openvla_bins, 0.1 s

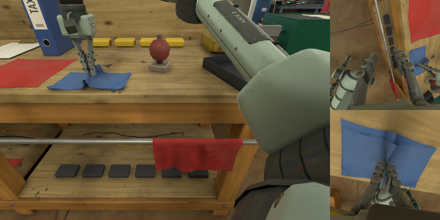R -247 -130 548, 0 82 58, 100 0 0, 3. L -484 -97 241, 0 57 82, 1 -82 57, 44. Camera 1107, 0 -82 -57

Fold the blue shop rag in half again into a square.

128 123 125 128 128 128 0 128 128 128 128 128 128 97
